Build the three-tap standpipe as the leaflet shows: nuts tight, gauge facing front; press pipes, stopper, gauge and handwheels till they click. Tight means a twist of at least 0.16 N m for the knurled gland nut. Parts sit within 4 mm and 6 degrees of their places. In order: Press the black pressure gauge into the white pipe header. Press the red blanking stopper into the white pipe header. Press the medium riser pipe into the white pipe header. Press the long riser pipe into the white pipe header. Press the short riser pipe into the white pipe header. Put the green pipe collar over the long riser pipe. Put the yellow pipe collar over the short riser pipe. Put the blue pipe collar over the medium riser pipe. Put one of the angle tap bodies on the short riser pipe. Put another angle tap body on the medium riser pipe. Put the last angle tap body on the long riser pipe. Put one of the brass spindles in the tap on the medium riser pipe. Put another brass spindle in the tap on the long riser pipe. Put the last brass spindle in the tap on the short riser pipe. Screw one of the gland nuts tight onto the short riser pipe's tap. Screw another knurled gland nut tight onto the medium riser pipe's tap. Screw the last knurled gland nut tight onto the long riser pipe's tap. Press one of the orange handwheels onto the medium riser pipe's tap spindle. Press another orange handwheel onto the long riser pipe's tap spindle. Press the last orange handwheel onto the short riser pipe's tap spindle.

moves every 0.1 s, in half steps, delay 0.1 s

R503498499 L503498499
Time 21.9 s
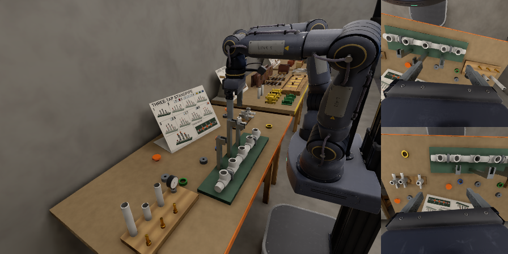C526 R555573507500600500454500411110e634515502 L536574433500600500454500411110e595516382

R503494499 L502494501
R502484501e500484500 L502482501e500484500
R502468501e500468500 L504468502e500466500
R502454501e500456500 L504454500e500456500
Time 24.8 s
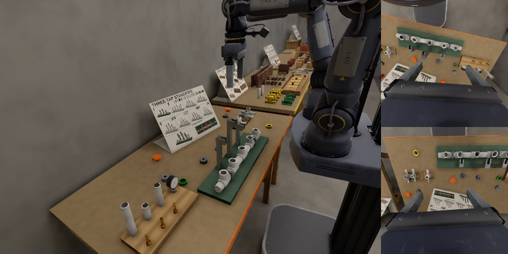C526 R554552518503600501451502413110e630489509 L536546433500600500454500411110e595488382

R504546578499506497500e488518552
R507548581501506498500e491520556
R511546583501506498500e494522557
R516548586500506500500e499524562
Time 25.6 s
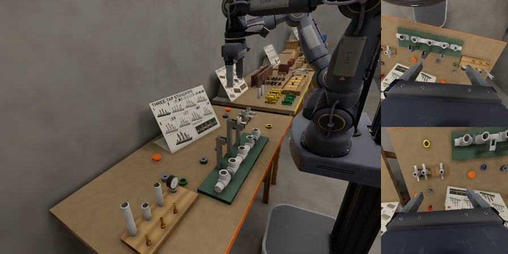C526 R557572552506600499444503417110e628497532 L536546434500600500454500411110e595488382

R532536576501508503500e524524552
R532534571500506504500e525524548
R533530565500506504500e527522545
R534526559500506504500e526520537
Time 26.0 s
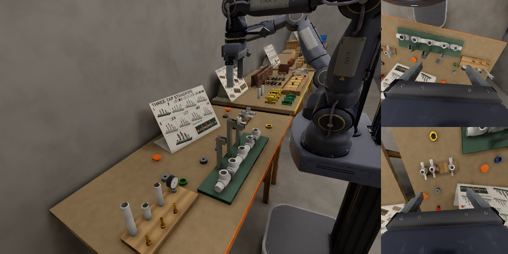C526 R564580568504600499439502420110e633502543 L536546434500600500454500411110e595488382

R531522551503506504500e524516532
R529518545503506504500e524516528
R523512536e521512521
R519508525501504503500e514510516
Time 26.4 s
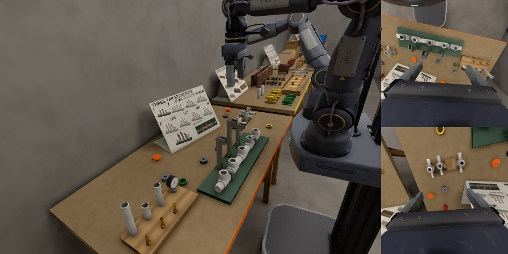C526 R570585579501600500436501423110e639506550 L536546434500600500454500411110e595488382

R514504518e511506510
R509502509
hold
hold
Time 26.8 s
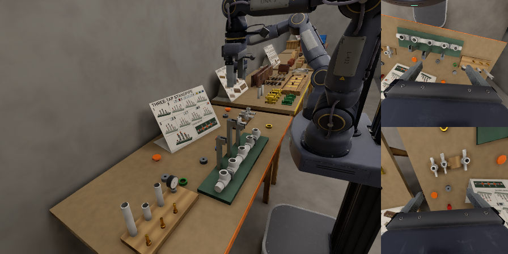C526 R572587584500600500435500424110e641507552 L536546434500600500454500411110e595488382

hold
hold
R504496497
hold
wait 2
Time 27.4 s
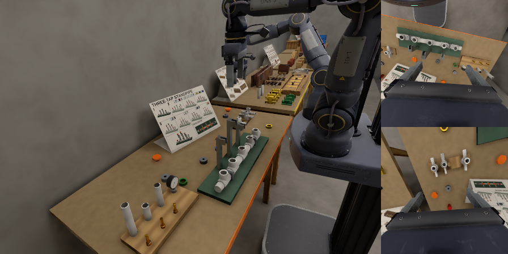C526 R573586583500600500435500424110e642507552 L536546434500600500454500411110e595488382

L478498491500500500462
L451498483
L424506474
L410518469
